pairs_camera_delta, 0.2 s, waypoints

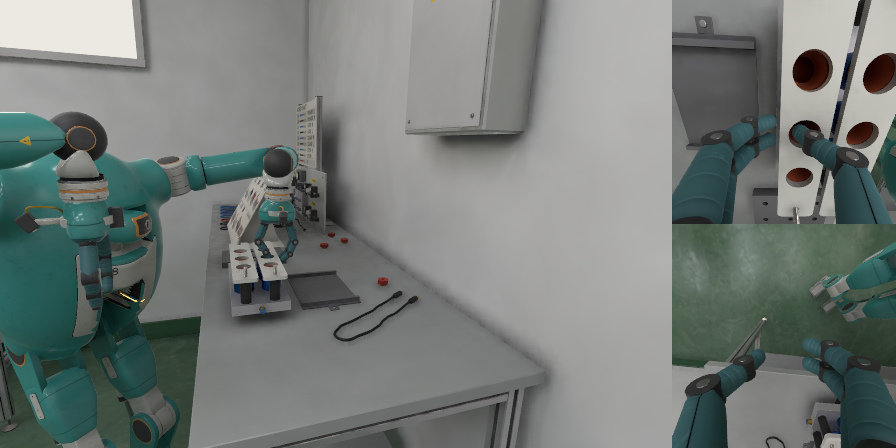R -375 106 556, -4 97 24, -48 -23 85, 40, tips 0 -29 146, 12 28 147, -12 28 147. L -154 81 913, -6 97 24, -95 1 -30, 17, tips 0 18 146, 12 -17 146, -12 -17 147. Base. Camera 390, 2 -98 -22

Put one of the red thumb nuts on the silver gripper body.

R: grip=+1 thumb thumb_x=+0 thumb_y=+0 thumb_z=+0 index index_x=+0 index_y=+0 index_z=+0 middle middle_x=+0 middle_y=+0 middle_z=+0 | L: position x=+1 y=-7 z=-1 rotation rx=-0.1 ry=+0.0 rz=-0.1 grip=+1 thumb thumb_x=+0 thumb_y=+0 thumb_z=+0 index index_x=+0 index_y=+0 index_z=+0 middle middle_x=+0 middle_y=+0 middle_z=+0
